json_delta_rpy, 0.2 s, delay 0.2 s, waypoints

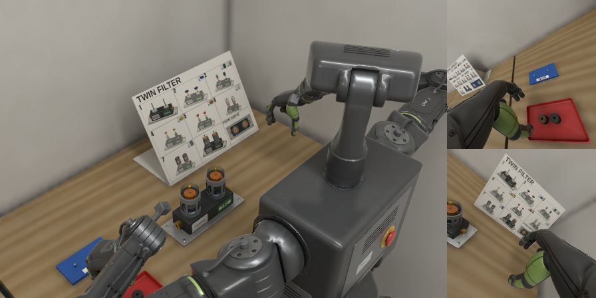R 407 -360 1023, 1 0 -100, 100 -2 0, 67, tips 15 6 125, 24 88 126, 6 88 125, -10 40 66, -21 39 59. L 374 280 965, 1 0 -100, -94 -34 -1, 60, tips 15 -9 124, 24 -84 125, 6 -84 125, -10 -40 66, -22 -39 59. Base. Camera -261 610 1862, 53 -57 -62, -73 -69 1

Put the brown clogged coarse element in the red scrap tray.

{"done": true}
